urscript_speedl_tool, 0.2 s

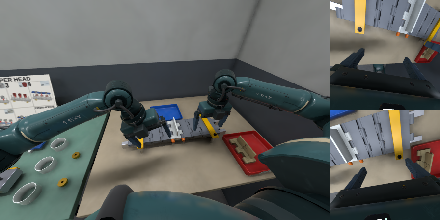R 188 363 328, 0 100 0, 99 0 16, 110. L -42 340 241, 34 94 6, 93 -34 15, 110. Base. Camera 494, 0 64 77, 100 0 0

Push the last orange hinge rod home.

halt
